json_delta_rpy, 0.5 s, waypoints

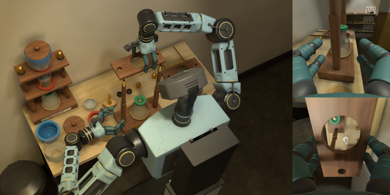R 376 -29 383, 0 1 -100, 100 -1 0, 84, tips 18 -49 131, 19 51 131, -19 51 131, -19 -49 131. L 324 125 125, 12 -99 -1, -99 -12 -1, 66, tips 18 40 131, 19 -42 131, -19 -41 131, -19 41 131. Camera -500 546 1671, 46 -32 -83, -50 -87 6

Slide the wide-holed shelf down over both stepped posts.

{"right": {"position": {"x": -33.6, "y": -2.1, "z": -8.1}, "rotation": {"roll": -0.5, "pitch": 0.4, "yaw": -0.2}, "grip": 0.61, "thumb": {"thumb_x": 0.0, "thumb_y": 20.1, "thumb_z": -0.1}, "index": {"index_x": 0.0, "index_y": -34.0, "index_z": -2.0}, "middle": {"middle_x": 0.0, "middle_y": -34.0, "middle_z": -2.0}, "ring": {"ring_x": 0.0, "ring_y": 33.0, "ring_z": -3.0}}, "left": {"position": {"x": 0.0, "y": 0.1, "z": 0.0}, "thumb": {"thumb_x": 0.0, "thumb_y": 0.2, "thumb_z": 0.0}, "index": {"index_x": 0.0, "index_y": -0.5, "index_z": 0.1}, "middle": {"middle_x": 0.0, "middle_y": 0.4, "middle_z": 0.0}, "ring": {"ring_x": 0.0, "ring_y": 0.0, "ring_z": -0.1}}}
